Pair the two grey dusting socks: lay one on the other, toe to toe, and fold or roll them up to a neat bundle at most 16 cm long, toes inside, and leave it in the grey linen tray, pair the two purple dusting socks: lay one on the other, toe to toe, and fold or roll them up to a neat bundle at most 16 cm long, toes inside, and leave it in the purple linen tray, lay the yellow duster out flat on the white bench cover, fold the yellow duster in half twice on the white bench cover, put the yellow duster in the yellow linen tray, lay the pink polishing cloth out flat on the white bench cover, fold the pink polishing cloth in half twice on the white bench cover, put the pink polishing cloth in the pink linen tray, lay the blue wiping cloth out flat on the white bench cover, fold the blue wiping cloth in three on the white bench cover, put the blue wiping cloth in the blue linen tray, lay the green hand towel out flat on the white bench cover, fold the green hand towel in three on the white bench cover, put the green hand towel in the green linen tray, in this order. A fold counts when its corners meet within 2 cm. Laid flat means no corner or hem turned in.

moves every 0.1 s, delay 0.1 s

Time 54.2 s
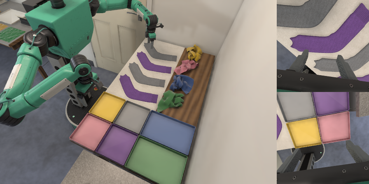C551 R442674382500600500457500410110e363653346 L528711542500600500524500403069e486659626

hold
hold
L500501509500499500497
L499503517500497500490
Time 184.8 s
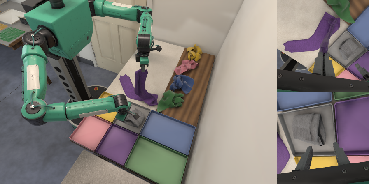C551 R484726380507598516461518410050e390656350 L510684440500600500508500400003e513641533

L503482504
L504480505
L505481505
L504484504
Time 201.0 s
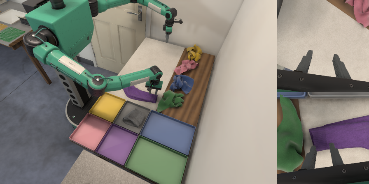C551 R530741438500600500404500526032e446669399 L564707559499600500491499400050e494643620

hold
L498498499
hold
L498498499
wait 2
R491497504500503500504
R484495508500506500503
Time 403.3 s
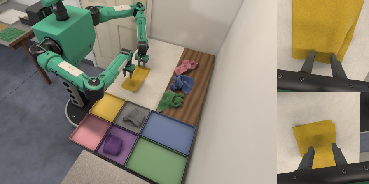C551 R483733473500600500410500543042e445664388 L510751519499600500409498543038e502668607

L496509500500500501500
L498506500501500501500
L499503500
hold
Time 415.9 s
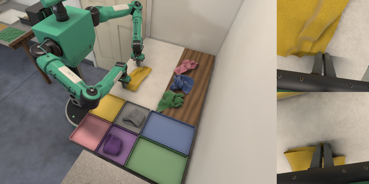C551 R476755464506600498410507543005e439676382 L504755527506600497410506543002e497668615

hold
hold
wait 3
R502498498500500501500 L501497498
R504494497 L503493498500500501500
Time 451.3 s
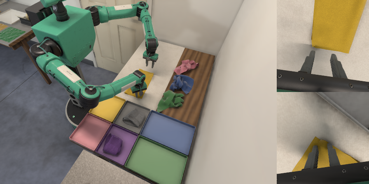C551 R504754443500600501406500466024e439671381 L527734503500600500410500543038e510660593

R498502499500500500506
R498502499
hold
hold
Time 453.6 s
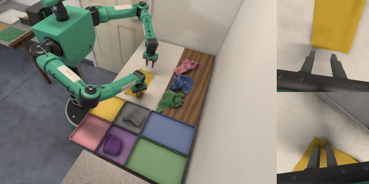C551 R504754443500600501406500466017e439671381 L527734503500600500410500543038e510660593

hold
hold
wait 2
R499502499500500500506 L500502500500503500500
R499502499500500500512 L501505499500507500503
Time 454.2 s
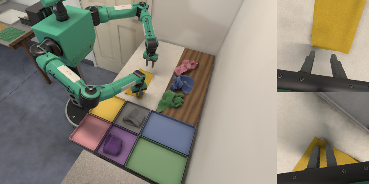C551 R504754443500600501406500466014e439671381 L527734503500600500410500543038e510660593

L501507498500510500500
R498502500500500500506 L501508497500512500496
L501510498500514500500
L502511498500515500500
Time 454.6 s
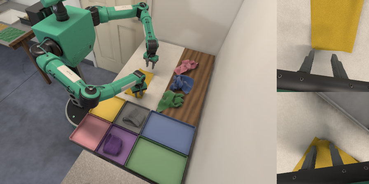C551 R504754443500600501406500466031e439671381 L528736502500600500416500554037e510661592

R498497500 L502511497500516500500
R498492500 L501511497500517500500
R498487501500499500500 L501511497500517499500
R497483502500498500506 L502511497500517499503
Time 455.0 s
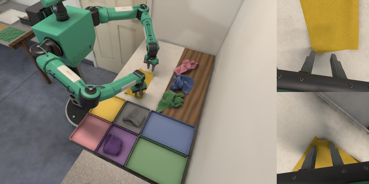C551 R504753443500600501406500466032e439671381 L529742501499600500431499572037e511663590

R495480505500493500500 L502511496500516500500e503503490
R493478507500489500500e502486500 L502511496500515500495
R491477508500487500500 L501509497500514500500
R490476509500486500500 L500508498500513500497
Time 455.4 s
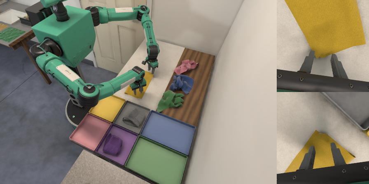C551 R502746445500600501409500458038e439666380 L530747500499600500450499586037e511665587

R488480510500486500500 L500507498500511499500
R488482511500487500500 L501506498500509499500
R488484511500488500500 L501507499500505500500
R490486510500489500500 L500509500
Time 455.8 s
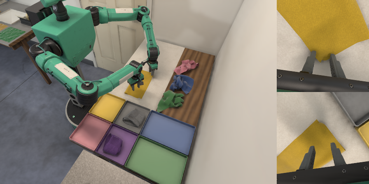C551 R498737449500600500419500441038e439661380 L531750499500600500465500594034e512666585

R491489509500491501500 L499510500
R492492508500493501500 L499509500
R495495505500496500500 L499505500
hold
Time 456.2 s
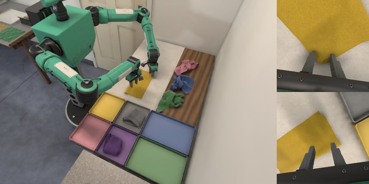C551 R494733453499600500428500430038e439658380 L531754499499600500466500594034e512668585

hold
L498501500500500500495
hold
hold
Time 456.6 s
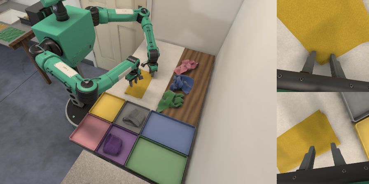C551 R494732453500600500429500430038e439658380 L531754499500600500466500594029e512668585

hold
L499501500501500500496
hold
hold
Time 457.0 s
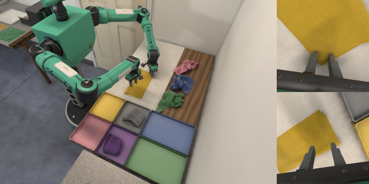C551 R494732453500600500429500430038e439658380 L531754499500600500466500594025e512668585

hold
L498501500500500500496
hold
hold
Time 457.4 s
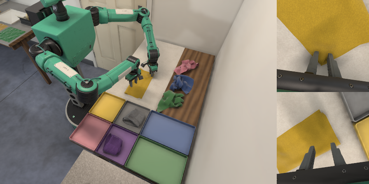C551 R494732453500600500429500430038e439658380 L531754499500600500466500594022e512668585

hold
L499501501500500500496
hold
hold
hold
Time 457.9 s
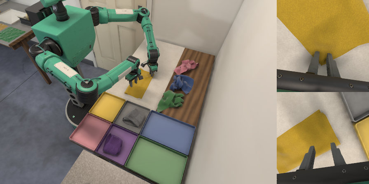C551 R494732453500600500429500430038e439658380 L531754499500600500467500594018e512668585

L498501501501500500495
hold
hold
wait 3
L499501500500499500504
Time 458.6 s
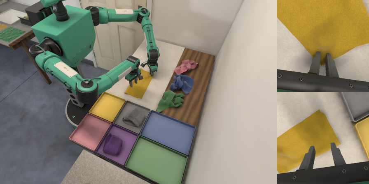C551 R494732453500600500429500430038e439658380 L531754499500600500467500594013e512668585

hold
L498501501500500500497
hold
hold
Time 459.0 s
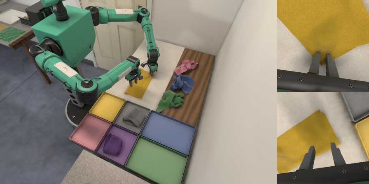C551 R494732453500600500429500430038e439658380 L531754499500600500466500594014e512668585

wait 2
L500501501500500500504
L500501501500500500508
L501501501
L501501501501500500504
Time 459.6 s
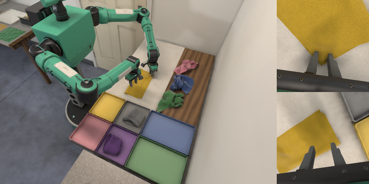C551 R494732453500600500429500430038e439658380 L531754499500600500467500594022e512668585

L501501502
L500501502500500500504
L501501502
L501501502500499500503
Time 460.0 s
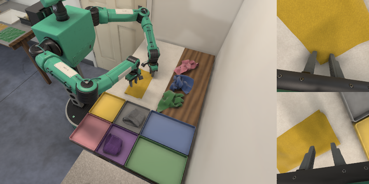C551 R494732453500600500429500430038e439658380 L532754499500600500467500594030e511668585

hold
L500501501501500500503
L501501502
L501500502
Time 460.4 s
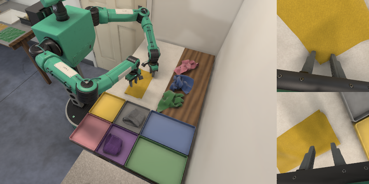C551 R494732453500600500429500430038e439658380 L532754500499600500466500594035e511668585

L500498502
L500495501
L499492500500501499500
L498489500500503499505
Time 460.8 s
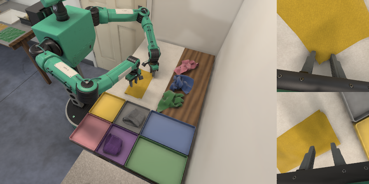C551 R494732453500600500429500430038e439658380 L533753500499600500466499594035e511668585

L498488500500508500500
L499487501500513500500
L500487501500516500497
L500487501500518500500e501492499
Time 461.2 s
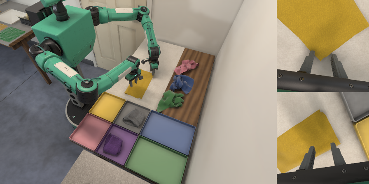C551 R494732453500600500429500430038e439658380 L533748501500600500483500599037e511666587

L499487501500519500500e501491499
L499487501500519500500
L499487502500518500500
L498488502500517500500
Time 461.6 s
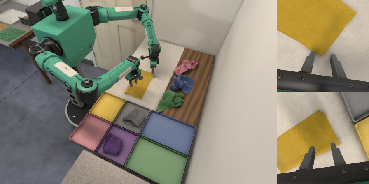C551 R494732453500600500429500430038e439658380 L533744501500600500507500600037e511663588

L498489501500515500505
L498490501500514500503
L499491501500512500500
L499493501500509500500
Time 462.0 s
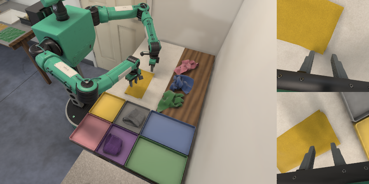C551 R494732453500600500429500430038e439658380 L533740502500600500529500596040e511661589

L499496501500505500500
hold
hold
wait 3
R500499506500499500500 L499500499
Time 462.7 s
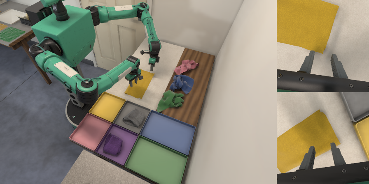C551 R494732453500600500429500430038e439658380 L533739502500600500535500594040e511660590

R501498513500498500500 L499501499
R501499520500497500500 L499502500500501500500
R502500524500497500500 L499503500
R503501528499496500500 L499504500499501500500
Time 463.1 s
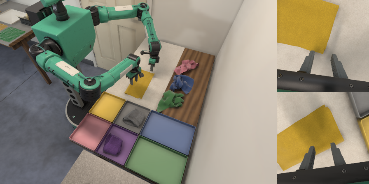C551 R495732459499600500431500427038e442658384 L533739502500600500536500593040e511661590

R504501533499495500500 L500504499499501500500
R503501538499494500500 L500504500499501500500
R503501541500494501500 L500505499499502500500
R503502543500494501500 L500506499
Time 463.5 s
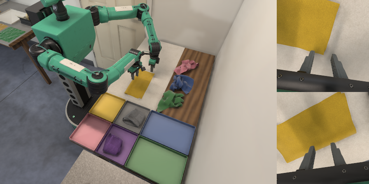C551 R497733474499600499437498422038e449659395 L533742502499600499537502593040e511662590

R505503544500494500504 L500506498499502500500
R506505544499493500500 L500507499
R507508544499493500497 L500507499499502500500
R507510543499494500500 L500506499
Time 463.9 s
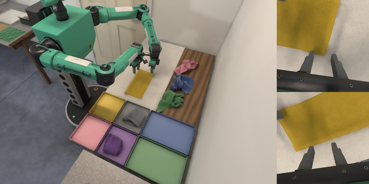C551 R500735492498600497444496417042e457662411 L534745502499600497539503592040e511663589

R507511540500494500500 L500505499499501500500
R507512534500494500500 L500504499499501500500
R507515529500495500500 L499504500499502500500e501500497
R507517521500495499500 L499503500
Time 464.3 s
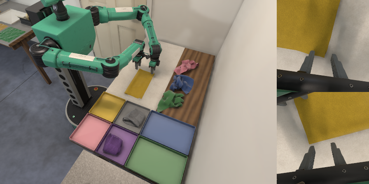C551 R503741510497600496452495412039e461667432 L534748501498600496541504591040e511665589

R506518515500496499500 L500503499500501500500
R505517508500497500504 L500502499
R504515504500498500500 L500501499
R502508501500498499497
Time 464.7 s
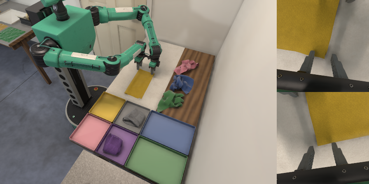C551 R506748514497600496456495410043e462671438 L534749501498600496542504590040e511665588

R499502500
R499499499500500500500
R499499499
hold
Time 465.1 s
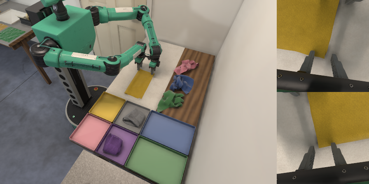C551 R506750514497600496457495410040e461672439 L535749501498600496542504591040e511665588

hold
R501504499500500499505 L498504499500500500504
R502509498 L498510498
R502512498501500500497 L498513499
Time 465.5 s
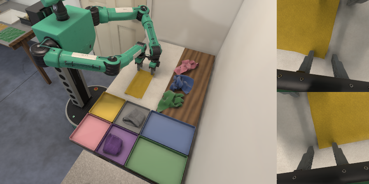C551 R507751514498600496457495410045e461672439 L534751501498600496542505591044e511665588

R501511499 L498512499501501500497
R500507499 L498507500
hold
hold
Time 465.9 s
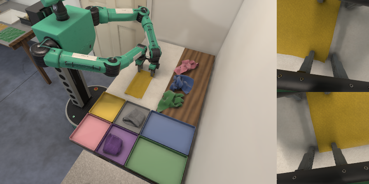C551 R508755514498600497457496410042e461675440 L534755501498600497543504590041e511668587

hold
hold
R498501498499500500494 L498501499500499500495
R498501497499500500488 L497501497499499500489
R497501496 L497500496
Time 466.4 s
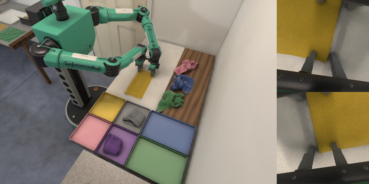C551 R508755514498600496457496410033e461675440 L534755501498600496542504590031e511668587

R497501495499500501493 L497500497499500501493
R497501494 L496500496
R497501495498500501492 L496500496499500501494
R497501494 L496501495
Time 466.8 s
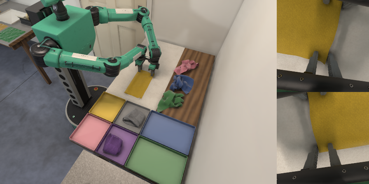C551 R507755513497600496458495410019e461674439 L533754500498600495542506590019e511668587

R497501495498500501492 L496501496498500501493
R496501495 L497501496
R496501496499500501495 L498501497499500500497
R497501495 L498501497
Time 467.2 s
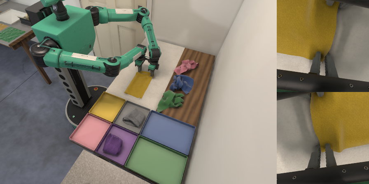C551 R506754511497600493458493410009e461674439 L532755498496600493542508590008e511669586

R497502495 L498501497
hold
hold
hold
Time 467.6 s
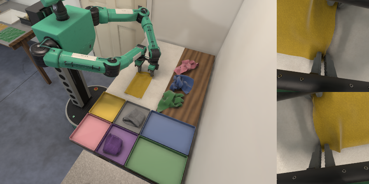C551 R506754510496600493458492410009e461674438 L532755497496600493542508590008e511669586

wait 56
R498498498500500499500 L499497499501500500500
R497494497 L498493498502500500500
R497490496502501498500 L498489497503500500495
R497486496503500497495 L497486497504500500500
R497484497503500496500 L497484497504500501500
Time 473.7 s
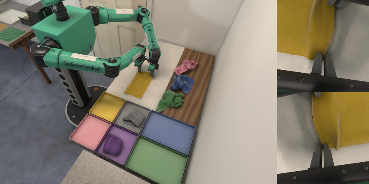C551 R506753510498600494457493410005e461672435 L532752497496600495542506590003e512668585

R497485498502500496500 L497485497504501501500
R498487498502500497500 L498488498504501500500
R498490498501500498500 L498491498503500500500e503493491
R498494498501500499500 L498494498
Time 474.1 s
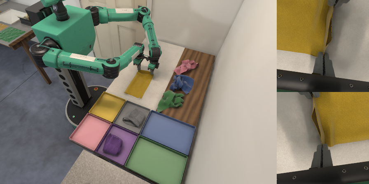C551 R505746509503600498457499410002e461668429 L531746496495600502543501590002e513664581

L499497499501500500500
hold
L499499500
hold
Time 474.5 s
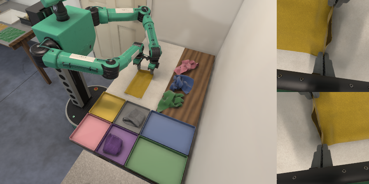C551 R505745508504600498457500410002e461668429 L531746495495600503543500590002e513663580

hold
R497496497500500499500 L498495496
R496492494 L497492493
R495487490 L495488490
R493485488499500499500 L494485488500500501500
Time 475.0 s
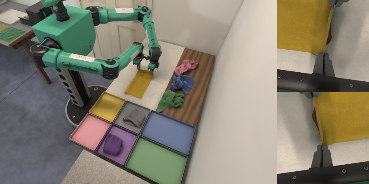C551 R504743507505600498457500410002e461666426 L531744494495600503543500590002e514662579

R492483485 L492483485501500501500
R491482482499500499500 L490483483501500502500
R491481479 L490483481
R490483479500500499500 L490483480501500501500
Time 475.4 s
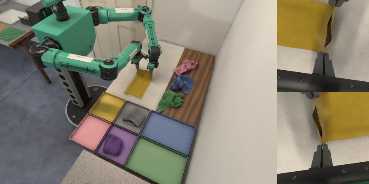C551 R502737501506600497457500410002e460662420 L528738488494600503543500590002e515661575

R490484479499500499500 L490484479501500501500
R489485478499500499500e497495489 L489485479e503493479
R490487480499500499500e494489480 L490488481500500501500
R491489482e493488483 L491489483500500501500
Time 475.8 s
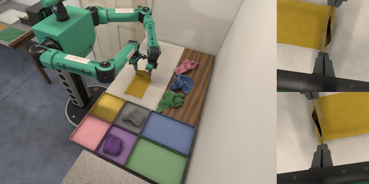C551 R498730492508600496457500410002e456656409 L524731479492600504543500590002e516657566

R493491486500500499500 L493491486
R495494490 L495494489
R497496495 L498496494
R498498497
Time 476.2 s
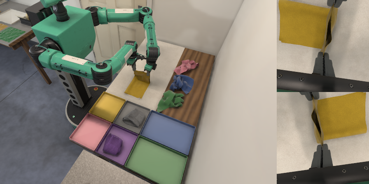C551 R496727486509600496457500410002e455653405 L522728474491599504543500590002e516657562

hold
hold
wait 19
R498500497501500499500 L497500496502500500500
R496502494502500499500 L496502493503500499500
